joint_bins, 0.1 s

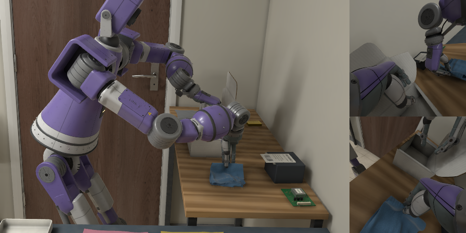R joints 76 8 -54 66 64 -87 -55, 517 15 38, 5 -27 -96, -16 95 -27, 0, tips 14 38 125, 21 49 125, 4 49 126, -13 46 121. L joints 93 61 -93 139 19 -78 87, 450 160 142, 25 0 -97, -97 1 -25, 34, tips 15 -22 124, 21 -71 125, 4 -71 125, -13 -72 122. Torso joints 475. Base. Camera 539 -1510 748, -14 93 -33, 98 17 6

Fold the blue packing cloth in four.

128 128 128 128 128 128 128 0 128 128 128 128 128 128 128 128 128 128 128 128 128 128 128 128 128 128 128 90 128 128 128 128 128 128 128 128 128 128 128 128 128 128 128 128
